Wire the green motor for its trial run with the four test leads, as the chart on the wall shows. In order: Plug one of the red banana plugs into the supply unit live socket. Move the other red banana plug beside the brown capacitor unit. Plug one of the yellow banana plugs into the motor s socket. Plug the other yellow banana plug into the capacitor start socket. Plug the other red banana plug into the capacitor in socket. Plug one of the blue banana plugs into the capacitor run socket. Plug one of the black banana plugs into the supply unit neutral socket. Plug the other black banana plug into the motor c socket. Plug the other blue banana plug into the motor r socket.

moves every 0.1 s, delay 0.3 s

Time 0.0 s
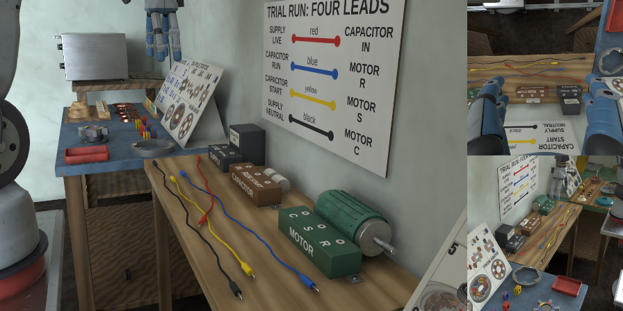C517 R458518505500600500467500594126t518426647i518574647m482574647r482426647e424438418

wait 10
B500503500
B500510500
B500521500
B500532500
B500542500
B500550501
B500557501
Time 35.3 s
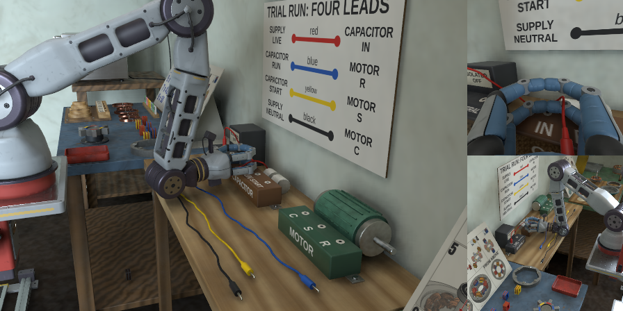C517 R511584520582494557556497418001t518490630i518507629m482510628r482493628e475495486

Rm500506501r500499500
Rr500502500
Rm500501500
Rm500499500
Rm500498500
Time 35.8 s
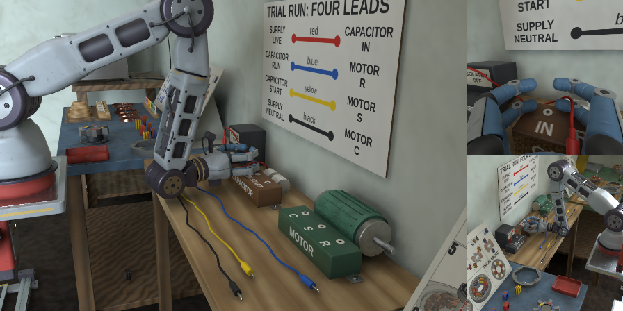C517 R511584520582494556556497417022t518481631i518519631m482524632r482480631e475495486

R497499498m500497500
R493498496m500497500
R488493491501497501500m500497499
R482486487501492504500
R479477484499486506500
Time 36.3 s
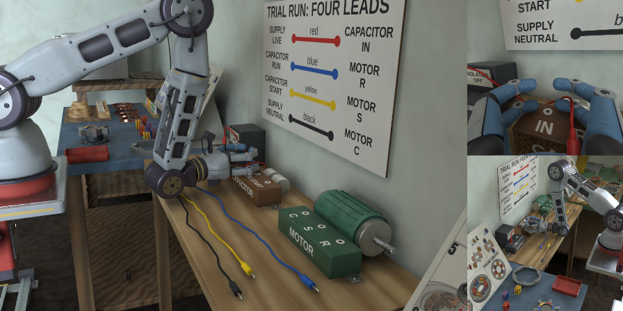C517 R510583519582493556556497417022t518481631i518519631m482521631r482481631e475495485

R478470486496478505500
R481470488494476503500
R486478491492480501500
R493487496494487499500
R498494498497494499500
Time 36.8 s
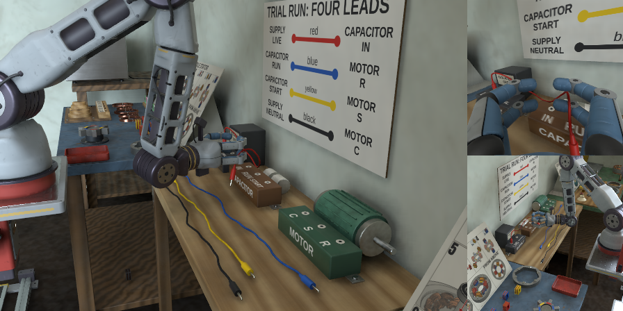C517 R500572513564501576576499436022t518481631i518519631m482520631r482481631e465477464

R500499500499498500500
hold
hold
hold
B500498500
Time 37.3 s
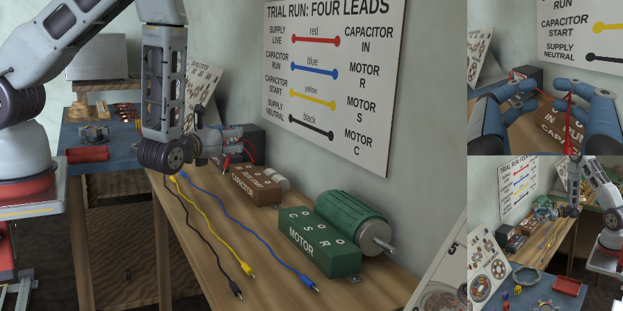C517 R497569512555506583583495445022t518481631i518519631m482520631r482481631e460471460

B500491500
B500480500
B500467500
B500456500
B500446500
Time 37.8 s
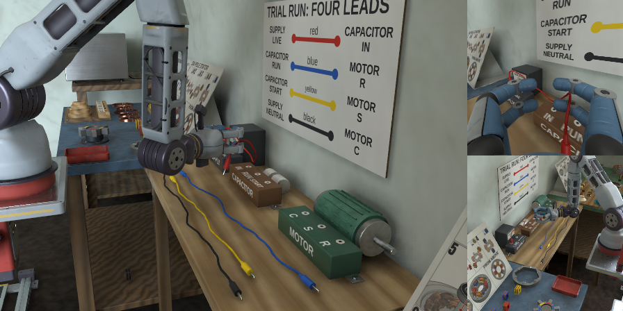C517 R499569508555506583583495445022t518481631i518519631m482520631r482481631e462471457

B499439500
B499435500
B500434500
R500500500 B500434500
B500438500
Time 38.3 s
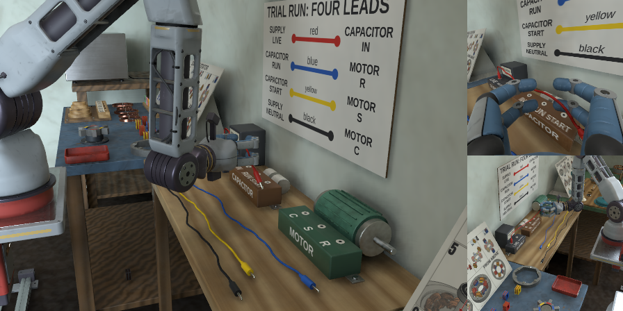C517 R508569482555506583583495445022t518481631i518519631m482520631r482481631e471471430

B500444500
B500452500
B500462500
B500473500
B499486500
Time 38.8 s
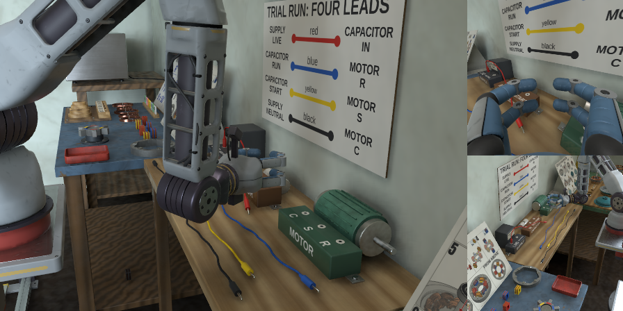C517 R518569452555506583583495445022t518481631i518519631m482520631r482481631e481471400

hold
hold
hold
hold
hold
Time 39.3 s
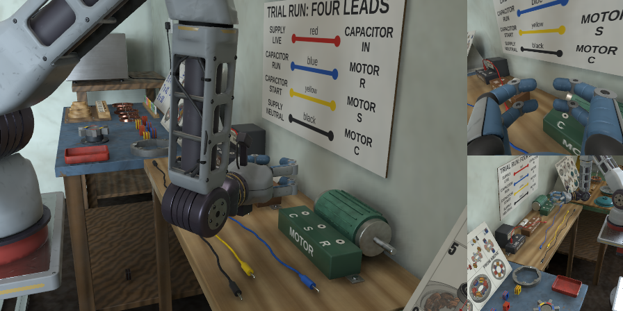C517 R521569445555506583583495445022t518481631i518519631m482520631r482481631e483471393

R499500498500498502500
R498500494499494503500
R497500489496489506500
R495500484492484508500
R492500480485480509500
R491501478479477508500
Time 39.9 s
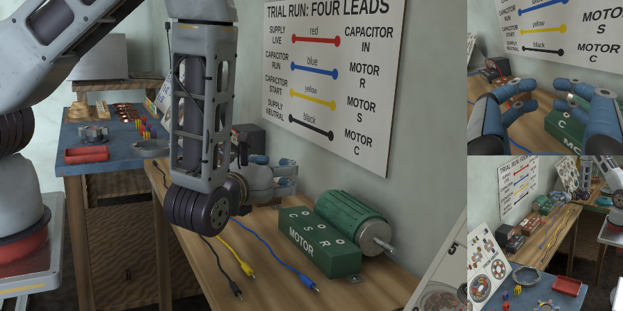C517 R520569444550508586587497450022t518481631i518519631m482520631r482481631e481469390

R490501479472477507500
R490503480467478506500
R489504480464480503500
R490507479462481501500
R490510480461483500500
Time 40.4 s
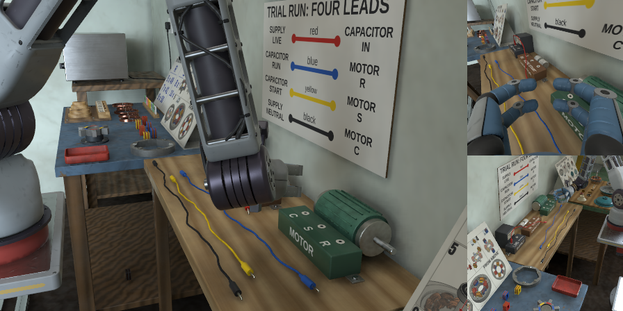C517 R514571434514545588599500485022t518481631i518519631m482520631r482481631e466455390

R490513481461484498500
R489517482463484496500
R489520482466484494500
R491521484472486493500
R492518486478489493500
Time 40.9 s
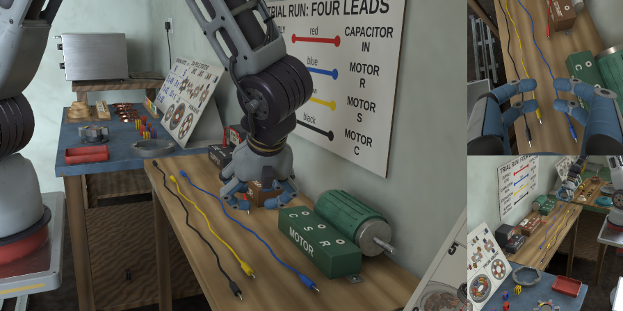C517 R508577421492591542599501517022t518481631i518519631m482520631r482481631e454445403

R494513490485492494500
R495508494491494496500
R497504498
hold
R499501500
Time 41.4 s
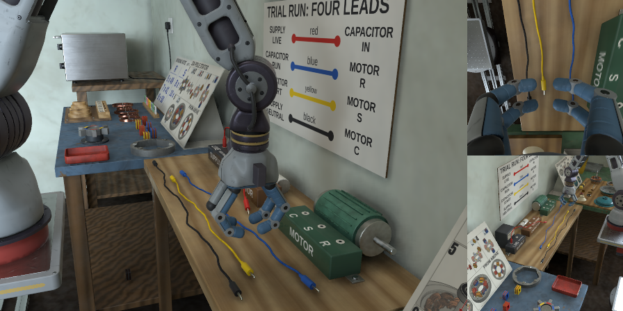C517 R505586413499600502593500536022t518481631i518519631m482520631r482481631e453444409

hold
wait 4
R500500501
hold
hold
hold
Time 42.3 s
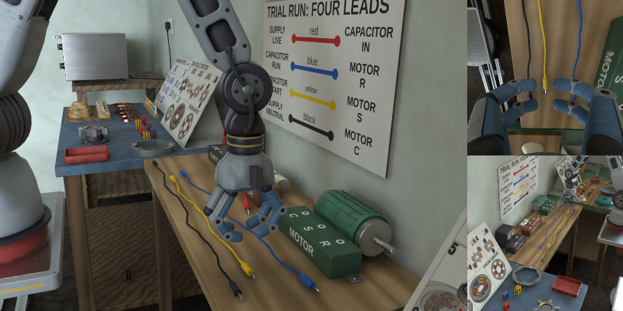C517 R504587412500600500593500537022t518481631i518519631m482520631r482481631e453445410

R500507501
R499515503
R498525504
R497530504
R499529503
R500522502500500499500t500501500i500498500m500498500r500502500
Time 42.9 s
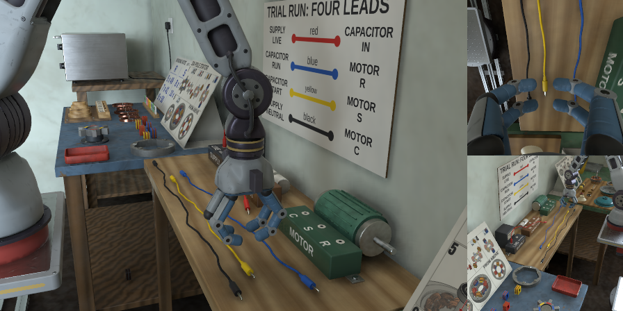C517 R504591413500600500593500537022t518481631i518519631m482520631r482481631e458447410

R500514500t500504500i500495500m500495500r500505500
R500509500i500495500r500505500
Rt500504500i500495500m500495500r500505500
Rt500503500i500494500m500495500r500505500
Rt500503500m500495500r500505500
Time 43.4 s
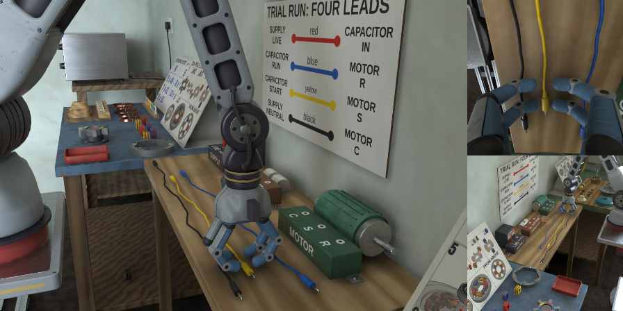C517 R503603414500600500593500537018t518483631i518517631m482517631r482483631e466453412

Rt500503500i500495500m500495500r500505500
Rt500504500i500494500m500500499r500500499
Rt500504499m500500499r500500499
Rt500504499i500494499
Rt500504500i500494500
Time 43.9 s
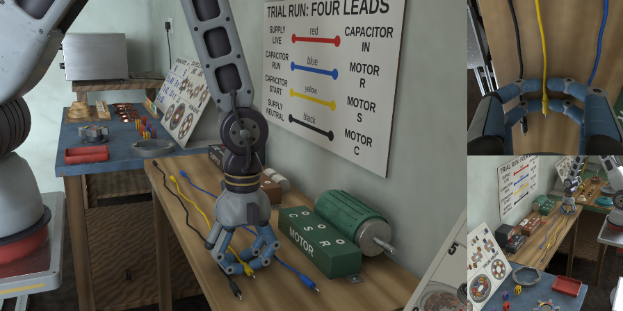C517 R503603414500600500593500537006t518488631i518510631m482512631r482488632e467453412

Rt500505500
Rt500500499i500499499
Rt500509493i500486490m500487493r500513493
Rt500516487i500476480m500476484r500524484
Rt500522482i500470471m500470476r500530475
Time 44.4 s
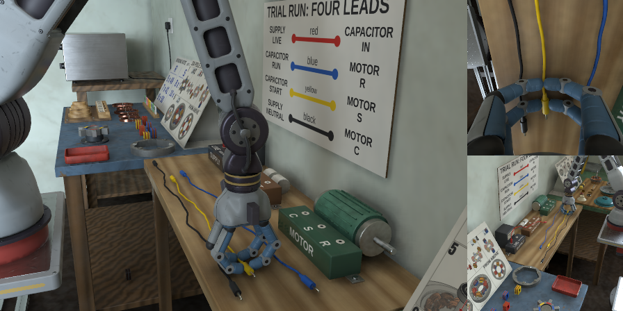C517 R503603414500600500593500537000t519491632i518506633m482513631r482487631e466453412

Rt500521483i500471473r500529476
Rt500520484m500472478r500529477
Ri500471474
hold
hold
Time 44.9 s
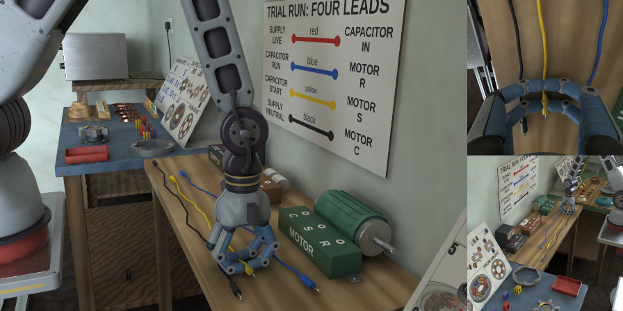C517 R503603414500600500593500537000t518493630i518504630m482510629r482490629e467453412

R501497500
R502492501501501500500
R506483503503504501500
R511476505506508502500
R517470507512513504500
R521468510519517505500
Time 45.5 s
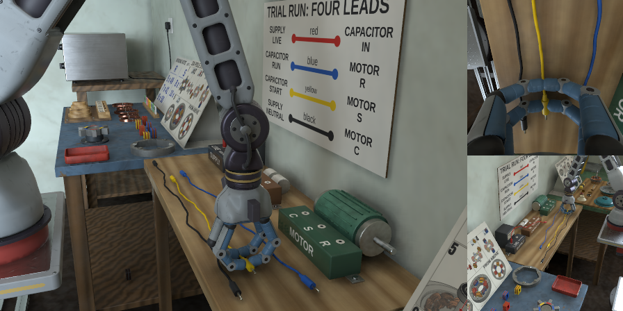C517 R504600415500600502594499535000t518493630i518504630m482510629r482490629e464452411

R523470511525519505500
R523475511528520505500
R521482507531520504500
R519486504532520502500
R518489502533521500500
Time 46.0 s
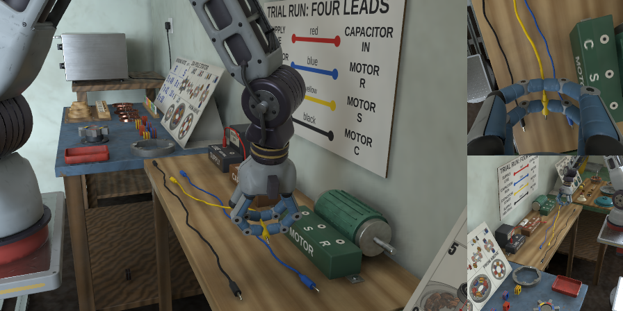C517 R515584421497593536600500506000t518493630i518504630m482510629r482490629e461449402

R517490502533521499500
R515491502533522497500
R514491502532523494500
R514491502529523492500
R514491502525524491500
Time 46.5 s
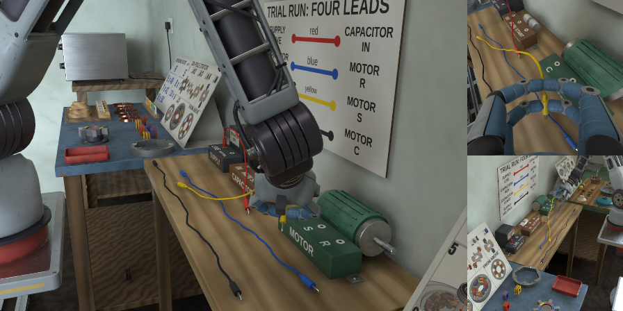C517 R525577424519559578595508471000t518493630i518504630m482510629r482490629e469457388

R513492503521524490500
R513494503517524489500
R514499506511523488500
R515504510506521488500
R515509512502518489500
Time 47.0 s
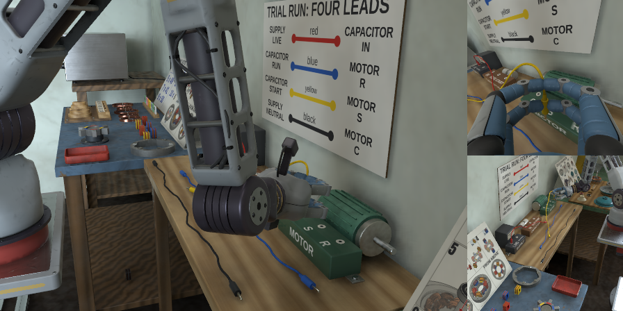C517 R534571425560518578578512438000t518493630i518504630m482510629r482490630e477467382

R514511513500514490500m500472477
R510509511499509493500
R506507508499506495500
R503504504
hold
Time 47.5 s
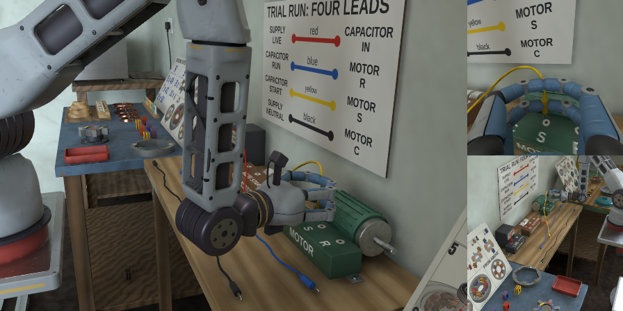C517 R542574430581502558558502419000t518493630i518504630m482510629r482490630e489478393

hold
hold
hold
hold
hold
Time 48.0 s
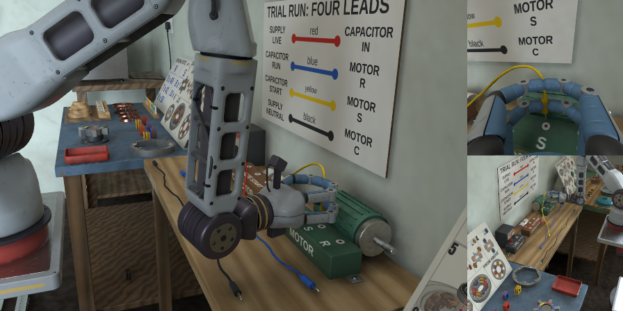C517 R542575431583500556556500417000t518493630i518504630m482510629r482490630e491480395

hold
hold
R499502499
R499505498
R499508498
